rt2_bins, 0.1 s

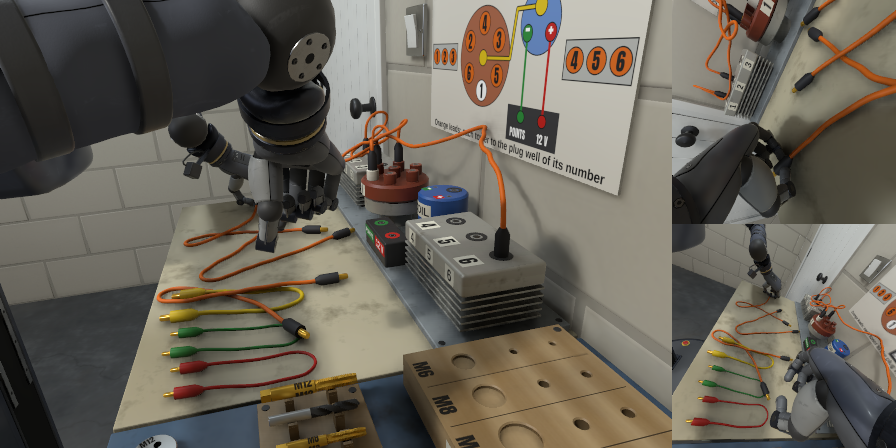R 391 -307 144, -16 7 -98, 34 94 1, 11, tips 17 28 107, 17 66 107, 6 43 74, -10 40 66, -21 39 59. L 384 238 1, 7 38 -92, -98 18 0, 3, tips 18 -34 106, 18 -60 109, 7 -45 63, -11 -42 56, -22 -42 51. Base. Camera 372 -721 321, 18 91 -37, 98 -21 -6

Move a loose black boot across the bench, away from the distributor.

0 128 128 128 128 128 128 225 128 128 128 128 128 128 128 128 128 128 128 128 128 128 128 128 128 128 128 128 128 236 128 130 129 128 127 128 128 128 128 128 128 128 128 128 128 128 128 128
